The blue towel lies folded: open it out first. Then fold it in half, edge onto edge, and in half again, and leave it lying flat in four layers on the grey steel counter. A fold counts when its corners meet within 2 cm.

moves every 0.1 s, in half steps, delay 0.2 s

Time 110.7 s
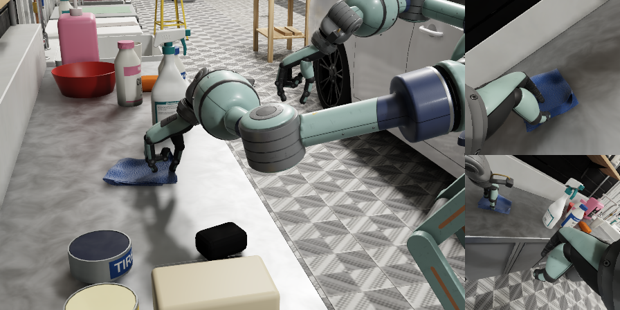C522 R539599585496600492409499542019t515523624i515571625m507543574r490540566e627548634 L464625542498599510599501511010t515470624i515433626m507456574r490460566e520578459

Lt503471488i505530488m500500497r500500497
Lt504465483i506535483m500500497
Lt503476488i503522488m500500497r500500497
Lt504482492i502515493m500500497r500500497
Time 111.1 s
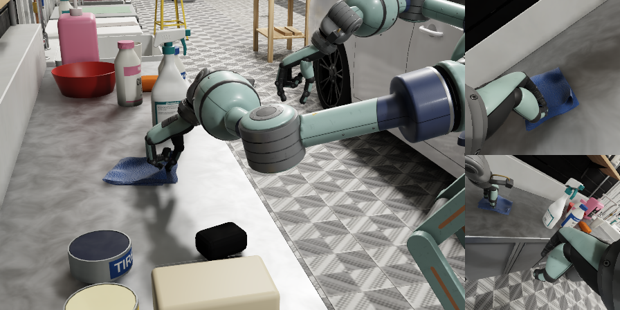C522 R539599585496600492409499542019t515523624i515571625m507543574r490540566e627548634 L464626542498600510599501510000t515457620i519450621m507456572r490460564e520579459

Lt505488496i501510496m500500497
Lt505491497i501507497m500500497r500500497
Lt503511504i498489504m500500503r500500502
Lt502511503i497486504m500500503r500500506
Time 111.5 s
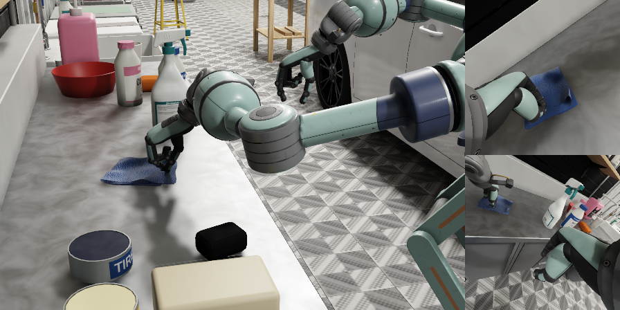C522 R539599585496600492409499542019t515523624i515571625m507543574r490540566e627548634 L464626542498600510599501510000t513457621i518449622m507456568r490460561e520579459

L502486498i497485504r500500506
L504476498i497487503m499500502
L502480498m499500502
Li500502500
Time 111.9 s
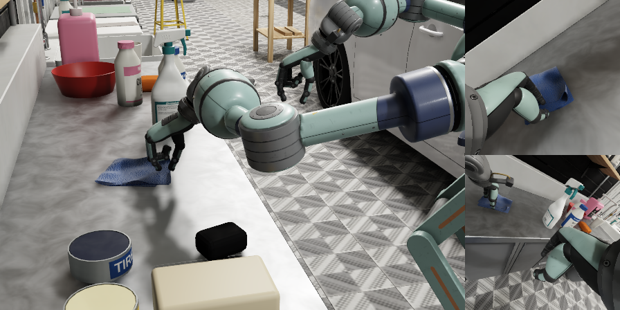C522 R539599585496600492409499542019t515523624i515571625m507543574r490540566e627548634 L464624542498600510599501510006t514467624i515436626m507456571r490460566e520578459

Li501505499m500500502
Rt500498500i500502500 L504496496500502500500t501502501i501504499
R493500491496500502500t500494500i500506500 L499484492498514500500t500505500i500498499
R481500483494498502500t500491500i500509500 L493468487498528500500t501508500i500493499
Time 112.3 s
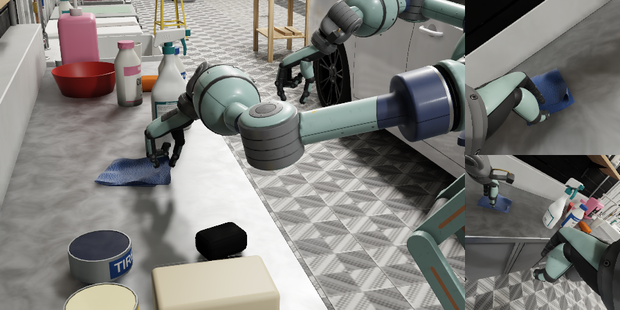C522 R539599585496600492409499542020t515523624i515571625m507543574r490540566e627548634 L464623542498600510599501510007t515469624i515436626m506456574r490460566e520577459

R474500476492498501500t500489500i500511500 L491462485498534500500t500511500i500490500
R470502474492498501500t500489500i500511500 L493466485498536500500t500512500i500489500
R468504472490498503500t500488500i500511500 L493474485496536500500t500512500i500489500
R466504470490498503500t500489500i500510500 L493484487496536500500t500512500i500489500
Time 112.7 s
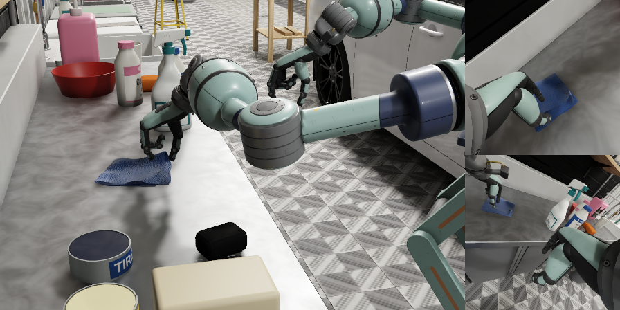C522 R533600581495599487409501541037t514511624i515583625m507544574r490540566e622550632 L462616540500600508599501487023t515479624i515427625m506456574r490460566e519574453

R460504467488498503500 L491492487496536500500t500512500i500489500
R453504461488498503500t501496500 L491496485498536500500t500511500i500489500
R447506454488498503500 L491498485498536500500t500509500i500490500
R443508452488498503500 L493498485496536500500t500506500
